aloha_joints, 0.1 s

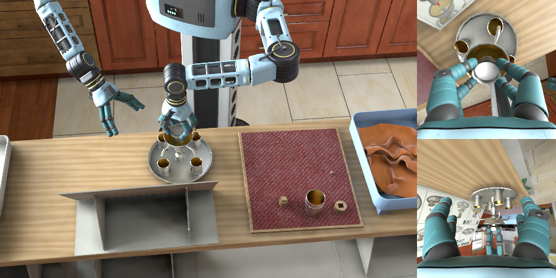R joints -66 131 41 114 140 -18 -150, 454 -79 111, 16 69 -71, -97 22 0, 112, tips 19 -66 131, 19 66 131, -19 66 131, -19 -66 131. L joints 94 36 -96 101 -88 86 -29, 465 111 152, 0 0 -100, -8 -100 0, 29, tips 19 23 130, 19 -22 130, -19 -23 130, -19 23 130. Torso joints 669. Base. Camera 1494 602 1525, -58 -22 -78, -36 93 0
[1.648, 0.629, -1.671, 1.770, -1.528, 1.504, -0.514, 0.26, 0.019, 0.023, 0.130, 0.019, -0.022, 0.130, -0.019, -0.023, 0.130, -0.019, 0.023, 0.130, -1.155, 2.292, 0.714, 1.992, 2.451, -0.318, -2.622, 1.00, 0.019, -0.066, 0.131, 0.019, 0.066, 0.131, -0.019, 0.066, 0.131, -0.019, -0.066, 0.131, 0.669, 0.000, 0.000, 0.000]

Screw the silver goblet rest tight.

[1.641, 0.630, -1.666, 1.768, -1.533, 1.505, -0.734, 0.13, 0.018, 0.002, 0.122, 0.019, 0.009, 0.115, -0.019, 0.009, 0.115, -0.019, -0.008, 0.116, -1.155, 2.292, 0.714, 1.992, 2.451, -0.318, -2.622, 1.00, 0.019, -0.066, 0.131, 0.019, 0.066, 0.131, -0.019, 0.066, 0.131, -0.019, -0.066, 0.131, 0.669, 0.000, 0.000, 0.000]
